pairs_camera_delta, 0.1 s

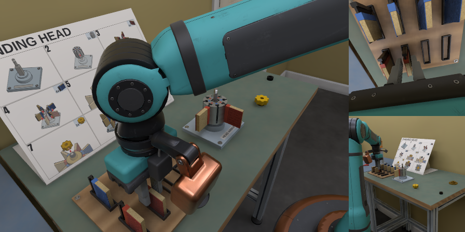R -43 136 420, 4 80 59, 64 -48 60, 21. Camera 408, -4 -81 -59

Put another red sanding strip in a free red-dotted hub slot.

position x=+0 y=+0 z=-1 grip=-21
